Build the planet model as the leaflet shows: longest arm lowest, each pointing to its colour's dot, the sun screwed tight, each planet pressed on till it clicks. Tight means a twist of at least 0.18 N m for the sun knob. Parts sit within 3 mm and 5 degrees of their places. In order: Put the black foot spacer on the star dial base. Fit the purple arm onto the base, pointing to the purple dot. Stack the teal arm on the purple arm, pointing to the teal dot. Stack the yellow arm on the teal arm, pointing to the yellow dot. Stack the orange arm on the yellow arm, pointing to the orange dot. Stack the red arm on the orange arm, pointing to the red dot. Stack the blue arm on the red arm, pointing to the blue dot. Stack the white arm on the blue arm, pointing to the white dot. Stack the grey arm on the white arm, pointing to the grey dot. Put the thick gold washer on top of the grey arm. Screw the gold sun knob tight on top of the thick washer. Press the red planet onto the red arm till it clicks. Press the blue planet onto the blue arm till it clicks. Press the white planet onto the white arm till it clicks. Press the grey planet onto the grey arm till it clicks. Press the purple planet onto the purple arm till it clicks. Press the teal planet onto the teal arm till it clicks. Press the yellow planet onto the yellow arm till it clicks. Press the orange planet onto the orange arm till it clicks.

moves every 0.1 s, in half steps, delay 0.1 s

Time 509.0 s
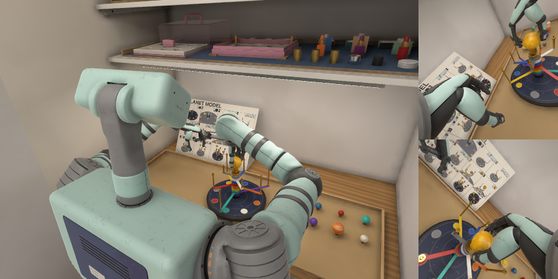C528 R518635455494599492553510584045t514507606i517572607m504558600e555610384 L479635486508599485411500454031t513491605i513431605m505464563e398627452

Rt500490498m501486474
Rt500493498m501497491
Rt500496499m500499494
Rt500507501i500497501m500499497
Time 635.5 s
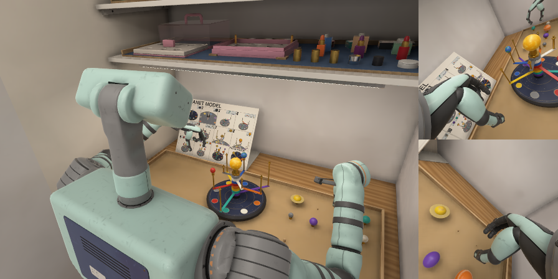C528 R603657416496600506557498582036t513515604i520563605m505563605e565652337 L479634486508599485411500454031t513491605i513431605m505464563e398627452

R543526425492518493500e492514465
R515506473
R502498495497502499500
hold
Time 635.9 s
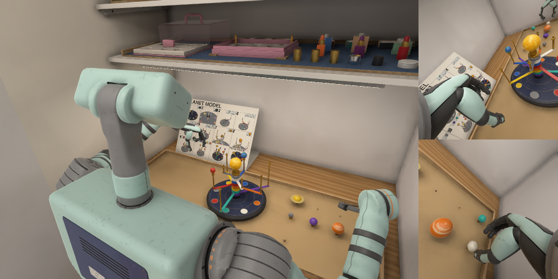C528 R616665397500600501569499572036t513515604i520563605m505563605e562656327 L479634486508599485411500454031t513491605i513431605m505464563e398627452

hold
hold
hold
R497496499
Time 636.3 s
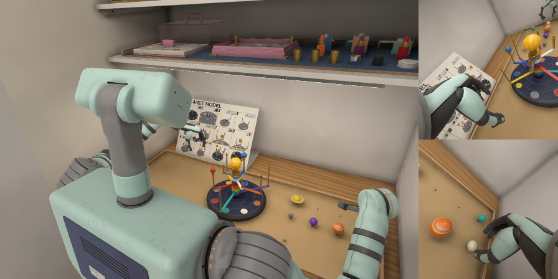C528 R616665397500600500570500572036t513515604i520563605m505563605e562656327 L479634486508599485411500454031t513491605i513431605m505464563e398627452

hold
hold
hold
R497502499
R498510501
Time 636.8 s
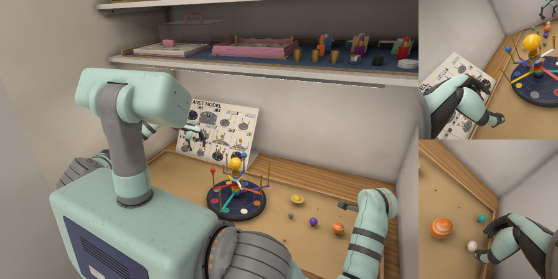C528 R616665397500600500570500572036t513515604i520563605m505563605e562656327 L479634486508599485411500454031t513491605i513431605m505464563e398627452

R498522501
R497532502
R497530502
R499526498
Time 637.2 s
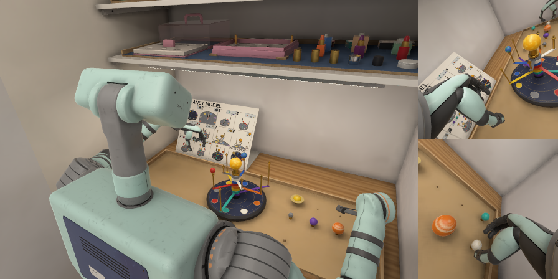C528 R615670397500600500570500572036t513515604i520563605m505563605e561657326 L479634486508599485411500454031t513491605i513431605m505464563e398627452

R498518497
R497508499
hold
R499498498
